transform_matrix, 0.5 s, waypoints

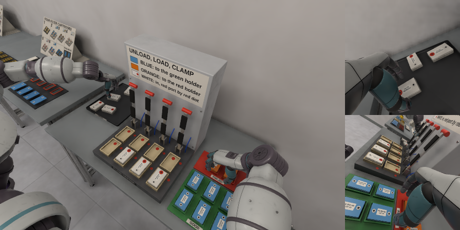R 655 -557 95, 0 0 -100, 27 96 0, 63, tips 21 16 153, 30 99 155, 5 100 155. L 838 271 33, -1 0 -100, -95 -30 1, 62, tips 22 -17 153, 29 -99 155, 5 -99 154. Base. Camera 224 -557 795, 62 35 -70, 54 -84 6
right matrix: -0.962 0.272 -0.001 0.655 0.272 0.962 -0.002 -0.557 0.000 -0.002 -1.000 0.095; gripper: 0.063; thumb: 0.021 0.016 0.153; index: 0.030 0.099 0.155; middle: 0.005 0.100 0.155
left matrix: 0.300 -0.954 -0.009 0.838 -0.954 -0.300 -0.003 0.271 0.000 0.009 -1.000 0.033; gripper: 0.062; thumb: 0.022 -0.017 0.153; index: 0.029 -0.099 0.155; middle: 0.005 -0.099 0.154
base: 0.000 0.000 0.000

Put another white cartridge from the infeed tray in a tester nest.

right matrix: -0.962 0.272 -0.001 0.655 0.272 0.962 -0.001 -0.558 0.000 -0.001 -1.000 0.095
left matrix: 0.309 -0.951 0.003 0.846 -0.951 -0.309 0.000 0.276 0.001 -0.003 -1.000 0.024
